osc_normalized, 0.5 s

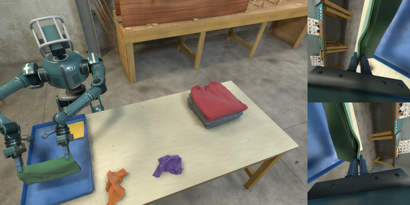R 699 -250 1048, 72 3 -69, 69 -1 72, 7. L 705 -28 1047, 72 -4 -69, -69 2 -72, 11. Base. Camera 1324 238 1938, -67 23 -70, 33 94 0

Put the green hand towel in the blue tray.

[0.000, 0.000, 0.000, 0.000, 0.000, 0.000, 0.92, 0.000, 0.000, 0.000, 0.000, 0.000, 0.000, 0.91, -0.003, -0.109, 0.000]
